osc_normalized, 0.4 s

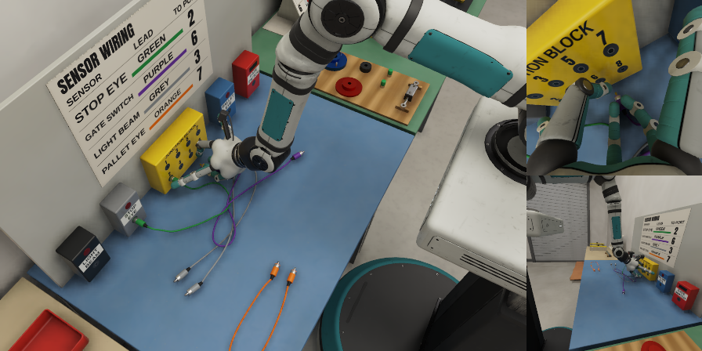R 694 97 42, 77 -3 -64, -63 -12 -76, 22, tips 0 -19 147, 112 -37 130, 11 15 146, -11 16 147, -113 -36 129. Base. Camera 207 618 958, 30 -49 -82, -86 -51 -1

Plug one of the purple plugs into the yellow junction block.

[0.001, 0.013, -0.032, 0.000, 0.000, 0.000, 0.72, 0.000, 0.000, 0.000, 0.000, 0.000, 0.000, 0.000, 0.000, 0.000, 0.000, 0.000, 0.000, 0.000, 0.000, 0.000, 0.000, 0.000, 0.000]
